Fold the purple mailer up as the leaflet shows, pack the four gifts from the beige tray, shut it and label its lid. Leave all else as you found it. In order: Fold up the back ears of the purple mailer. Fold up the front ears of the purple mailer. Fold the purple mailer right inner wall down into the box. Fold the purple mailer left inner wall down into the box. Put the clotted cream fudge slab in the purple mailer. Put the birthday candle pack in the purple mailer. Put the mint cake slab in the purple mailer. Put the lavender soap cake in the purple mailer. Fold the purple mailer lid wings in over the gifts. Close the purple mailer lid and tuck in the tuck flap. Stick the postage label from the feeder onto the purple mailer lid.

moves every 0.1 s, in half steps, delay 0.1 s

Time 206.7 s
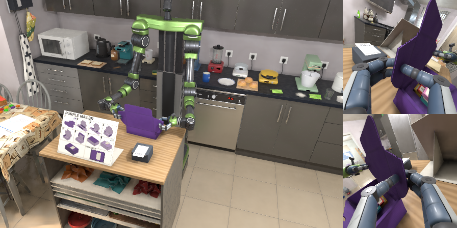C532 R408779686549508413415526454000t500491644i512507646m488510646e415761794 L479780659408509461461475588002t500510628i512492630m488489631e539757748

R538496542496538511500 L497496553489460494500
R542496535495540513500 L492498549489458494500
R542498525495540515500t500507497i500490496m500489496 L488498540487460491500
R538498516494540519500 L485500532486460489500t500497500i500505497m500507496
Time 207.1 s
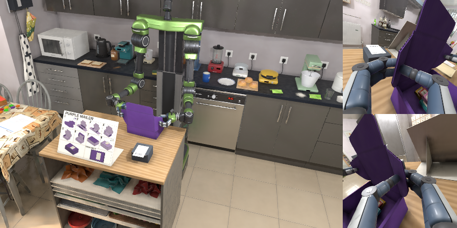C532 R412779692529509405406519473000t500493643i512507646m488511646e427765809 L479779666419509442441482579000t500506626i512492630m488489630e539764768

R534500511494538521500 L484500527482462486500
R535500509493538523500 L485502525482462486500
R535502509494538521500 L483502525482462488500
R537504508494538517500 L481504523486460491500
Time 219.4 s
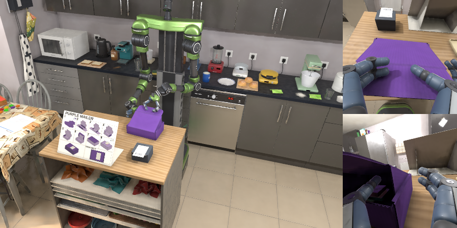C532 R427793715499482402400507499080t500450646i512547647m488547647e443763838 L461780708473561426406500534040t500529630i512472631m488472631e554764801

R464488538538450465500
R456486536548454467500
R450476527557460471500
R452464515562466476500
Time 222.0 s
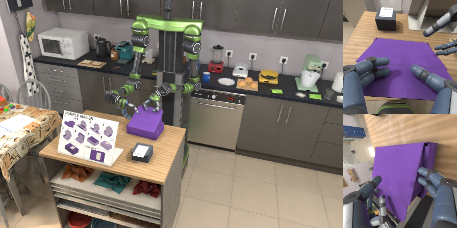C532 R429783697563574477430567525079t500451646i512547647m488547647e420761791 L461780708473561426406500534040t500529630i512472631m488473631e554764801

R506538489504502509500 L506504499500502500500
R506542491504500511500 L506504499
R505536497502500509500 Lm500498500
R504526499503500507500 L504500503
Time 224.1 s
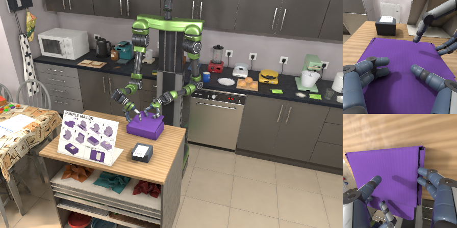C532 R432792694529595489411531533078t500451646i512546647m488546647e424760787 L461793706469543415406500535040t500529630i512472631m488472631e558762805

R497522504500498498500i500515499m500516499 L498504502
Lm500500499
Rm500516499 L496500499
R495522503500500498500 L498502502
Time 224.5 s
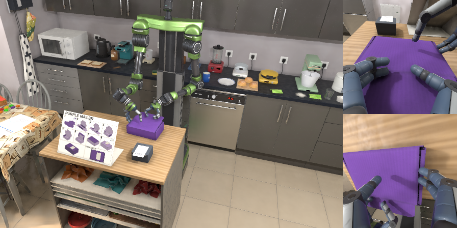C532 R433793694526596490410527533080t500451646i512548646m488547646e425760786 L462794706468542415406500535040t500529630i512472631m488471631e559762805

R499526504504498509500 L501510515
R502528502508496520500 L506518530
R503530505509492524500 L513520547
R503528507509488524500i500505500m500516499 L519512557m500501501
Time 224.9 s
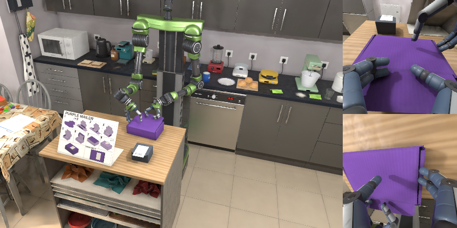C532 R433794693519598492408521533082t500451646i512553646m488547646e426759785 L462796708468542415406500535040t500529630i512472631m488472630e561762806

R503526507506486520500i500491501m500517500 L523502566
R500526508505486517500i500488501 L524496570
R503516507505488517500m500499500 L524486570
R504514509506490522500t500502500i500498500m500499500 L523476566
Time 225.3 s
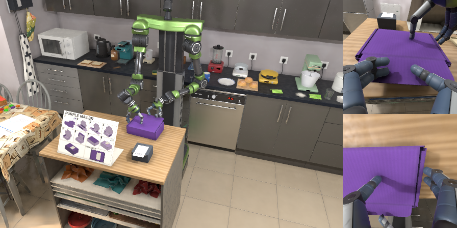C532 R433797694507600498404507528090t500451646i512557646m488560646e428759783 L465797717469542415406500535040t500529630i512472631m488472631e569759808

R506516509507492518500t500508500i500497500m500493501 L517478546
Ri500497500m500495501
Rt500508501i500496501m500493501
Rt500508501i500495500m500493500
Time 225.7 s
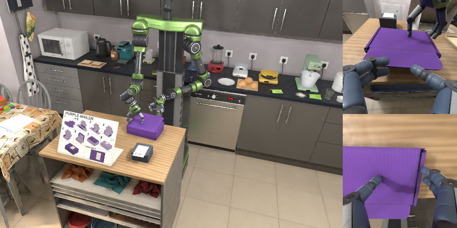C532 R434796693499600499403499524085t500452644i512551647m488557647e429758782 L469794727468542415406500535040t500529630i512472631m488472631e578756808

Rt500508501i500496500m500496500
hold
hold
hold
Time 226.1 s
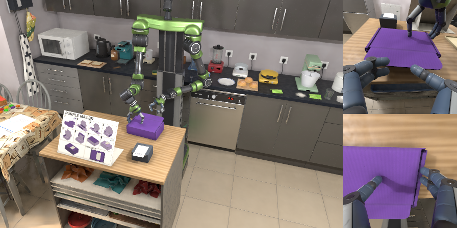C532 R434796693499600499403499524081t500452644i512551647m488551647e429758782 L469794727468542415406500535040t500529630i512472631m488472631e578755808

Ri500497500 L495500503
Rt500506501i500498500m500501500
Rt500505501m500502500
Ri500499500
Rt500504501m500502500
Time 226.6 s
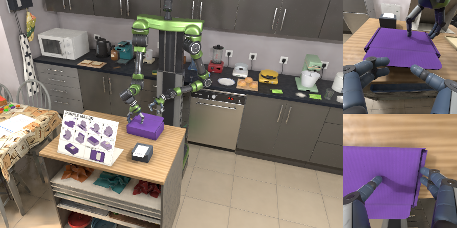C532 R434796693499600499403499524081t500452644i512551646m488551647e429758782 L468794727468542415406500535040t500529630i512472631m488472631e578756807

Rm500502500
Rt500505501m500501500
R498516512504502503500t500507501i500498500m500499500
R494510507500512492500t500509501i500496501m500497500
R491504504496518481500
R489498504493518472500t500504501i500495501m500497500
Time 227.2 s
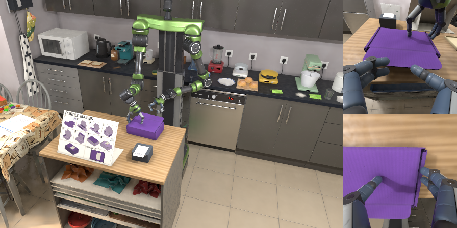C532 R434796694501600499403502526081t500454645i512551646m488553647e428759782 L468794727468542415406500535040t500529630i512472631m488472631e578756807

R491494506489514463500t500492501i500499501m500496500
R490492508488508457500t500491500i500499501m500495500
R492492511487504454500m500496500
R492492511485502454500
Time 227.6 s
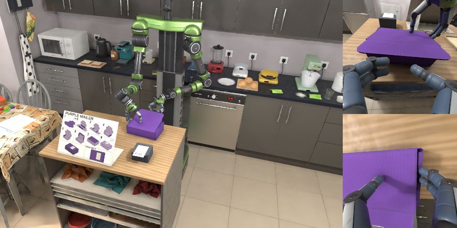C532 R432795693515599493407516533077t500455646i512548646m488550647e426760786 L468794727468542415406500535040t500529630i512472631m488472631e578756807

R492492511485500454500
R490494510485500452500
R490496508486500456500i500501501
R494498507489502465500
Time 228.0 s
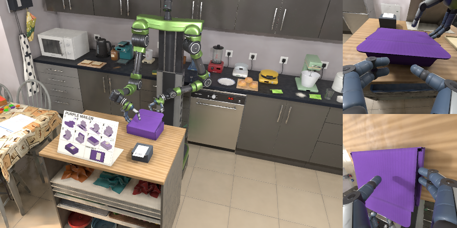C532 R430792694541590484415544530080t500451645i512547646m488548647e423760788 L468794727468542415406500535040t500529630i512472631m488472631e578756807

R499500506493502476500i500502501m500498500
hold
Ri500503501
Ri500504501
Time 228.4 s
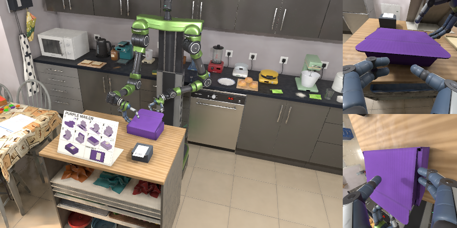C532 R429790695553582479423557528079t500451645i512546646m488548647e421760790 L468794727468542415406500535040t500529630i512472631m488472631e578756807

hold
Ri500505501
L500502500
Ri500506501 L497514487493500503500
L493522472487500505500
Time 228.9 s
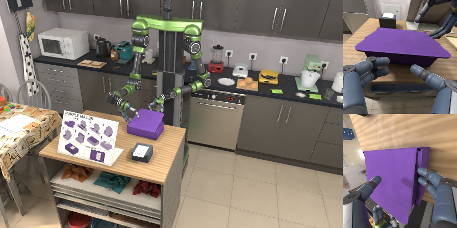C532 R429790695554582479423557528079t500451645i512546647m488548647e421760790 L468794727468542415406500535040t500529630i512472631m488472631e578756807

Ri500507500m500499500 L490514459487498505500
L487494454489498504500
L488468461
Ri500507500 L491450472
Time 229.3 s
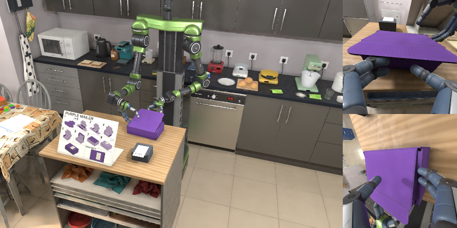C532 R429790695554582479423557528079t500451645i512546647m488548647e421760790 L466796721468536412406500534040t500529630i512472631m488472631e573758808

Ri500508500 L494438478500500500500
L495436483502500498500
L494436480504500499500
Ri500509500 L492436478507500497500
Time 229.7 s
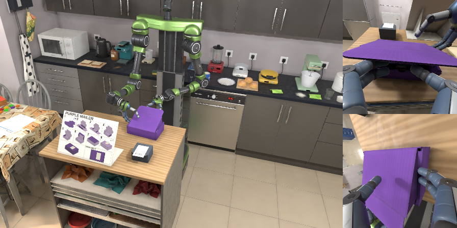C532 R429790695554582479423557528079t500451645i512546646m488548647e421760790 L465787717468535412406500534040t500529630i512472631m488472631e570759808

L491436474509500498500
Ri500509500 L491440474509500498500
Rm500498500 L492452478509500498500
Ri500510500 L495464483
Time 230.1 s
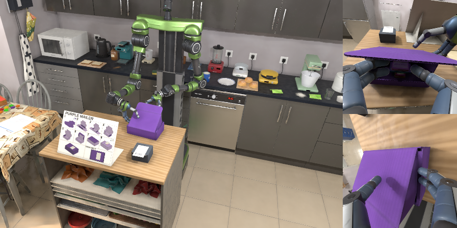C532 R429790695554582479423558528079t500451645i512547646m488548646e421760790 L463776712468540414406500535040t500529630i512472631m488472631e565760807

L498478489
hold
Ri500511500
hold
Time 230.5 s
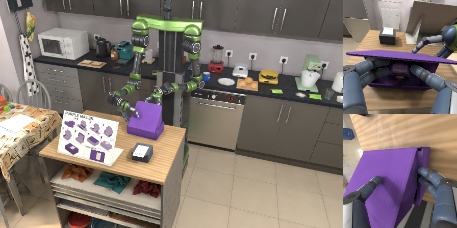C532 R429790695554582479423558528080t500451645i512547646m488548646e421760790 L462772710469542415406500535040t500529630i512472631m488472631e562761806

hold
Ri500512500
Rm500497500 Li500499500
Li500499499
R504506503501500496500
Ri500513500
hold
Li500500501
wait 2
R504492503t500508500i500503500m500499500
R499478506496498497500t500512500i500501500
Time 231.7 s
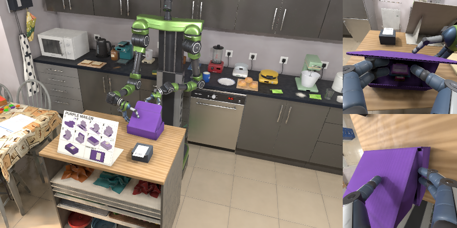C532 R429790695554582479423558528080t500451645i512547647m488549646e421760790 L462772710469542415406500534040t500529630i512471631m488472631e562761806

R466458516476498499500t500512500m500499500
R433442529452498505500t500512500i500501500
R422444553435504509500t500512500i500501500
R436454575426508512500t500502500i500497500m500496500
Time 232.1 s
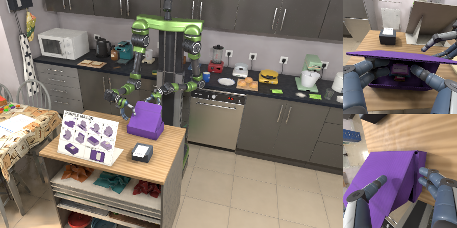C532 R423783697553578467423561518066t500465646i512549647m488548646e421761792 L463772710469542415406500534040t500529630i512472631m488472631e562761806

R462464586426514514500t500504499i500491500m500491500 L502498502
R484472587425516515500t500504500i500493500m500493500
R506480579425516517500i500488500m500488500
R521490566425514519500i500488500m500488500
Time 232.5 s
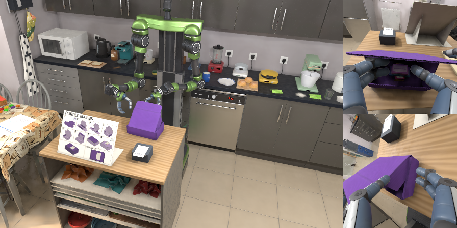C532 R416777710544560433418558498053t500471645i512542647m488541646e428765811 L462772710469542415406500534040t500529630i512472631m488472631e562761806

R535506548425510519500t500501500i500488500m500488500
R545522532424506521500t500501500i500497500m500498500
R549540518426504522500t500506498i500497499m500498499
R551552512426506524500t500499500i500496500m500497500
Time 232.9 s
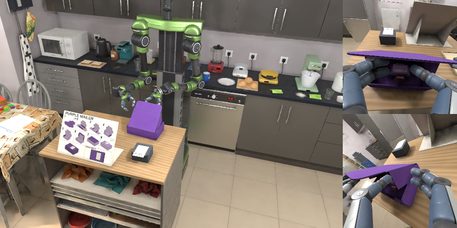C532 R421778717534529411412543480041t500473645i512532647m488531646e442765827 L463772710469542415406500534040t500529630i512472631m488472631e562761806

R549560512428514524500t500502500i500497500m500497500
R544564515429522526500t500505498i500494499m500494499
R532562523437534528500t500498500i500497500m500498500
R521558529447542530500m500498500
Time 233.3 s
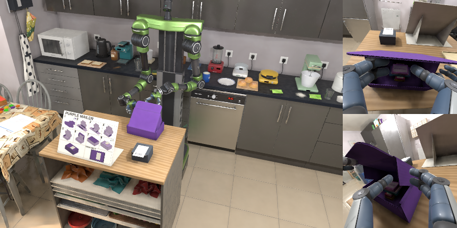C532 R429787718525494403405520475032t500478644i512527646m488527646e445764833 L463772710469542415406500534040t500529630i512472631m488472631e562761806

R508546530462540527500
R501534527477534524500t500498501m500499501 Li500501500
R497518516
R498508508496510507500
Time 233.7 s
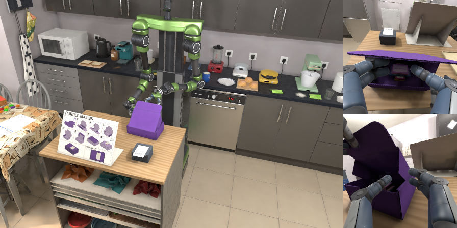C532 R430794722505475403400502494036t500473645i512526647m488526646e445763838 L463772710469542415406500534040t500529630i512472631m488472631e562761806

hold
R500500502
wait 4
R500500500
hold
hold
R504496489500512500500
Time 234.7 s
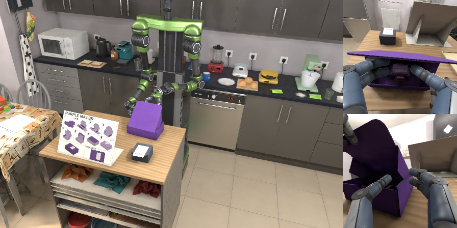C532 R429795723503474403400500496036t500473646i512526647m488526647e446763839 L463772710469542415406500534040t500529630i512472631m488472631e562761806

R509494477500524500500
R513492468502532500500
R511492464502534498500
R506490460502528498500
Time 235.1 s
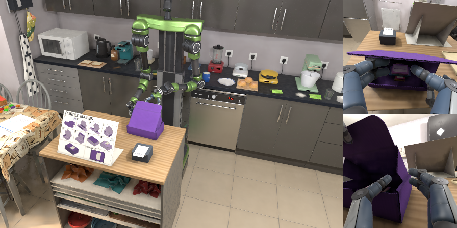C532 R430794720493474404400500507036t500473646i512526647m488526647e444762842 L463772710469542415406500534040t500529630i512472631m488472631e562761806

R501492457502520498500
R498492461
R496492471502504500500
R497494483
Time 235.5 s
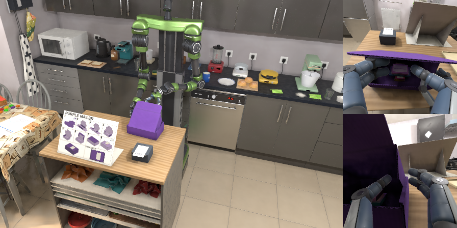C532 R430793713480475405402501520036t500473646i512526647m488526647e439763842 L463772710469542415406500534040t500529630i512472631m488472631e562761806

hold
hold
hold
Rt500504500i500496500m500495500
